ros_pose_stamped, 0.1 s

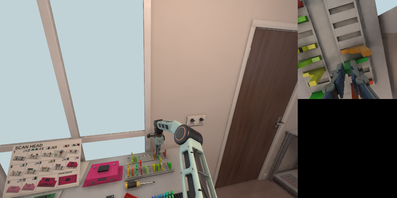R 677 -91 75, 0 0 -100, 100 0 0, 13. Base. Camera 12 117 757, 94 -18 -28, -19 -98 0
pose: {position: {x: 0.6771, y: -0.0912, z: 0.0750}, orientation: {x: -0.708, y: -0.707, z: 0.000, w: 0.000}}
gripper: {position: 0.0131}
base: {forward: 0.0000, left: 0.0000, turn_left: 0.000}

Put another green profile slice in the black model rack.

pose: {position: {x: 0.6767, y: -0.0911, z: 0.0776}, orientation: {x: -0.708, y: -0.707, z: 0.000, w: 0.000}}
gripper: {position: 0.0084}
